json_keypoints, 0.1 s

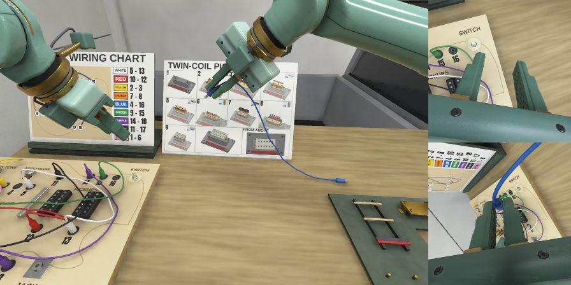R 605 -108 268, 44 54 -72, -52 -50 -69, 10. L 572 97 213, 36 -34 -87, -69 -72 0, 35. Base. Head -12 34. Camera 193 -18 419, 81 -17 -56, -21 -98 0
{"right": {"points": [552.2, -172.5, 354.4, 613.1, -100.5, 278.7, 597.4, -115.6, 257.8]}, "left": {"points": [528.5, 138.2, 317.4, 552.7, 77.0, 213.2, 591.0, 117.0, 213.4]}, "base": [0.0, 0.0, 0.000], "head": [-0.210, 0.593]}

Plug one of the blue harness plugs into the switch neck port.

{"right": {"points": [540.8, -165.5, 382.7, 603.2, -99.8, 303.3, 595.0, -111.7, 289.5]}, "left": {"points": [528.4, 138.1, 317.6, 552.5, 77.0, 213.4, 590.8, 117.0, 213.5]}, "base": [0.0, -0.1, 0.000]}
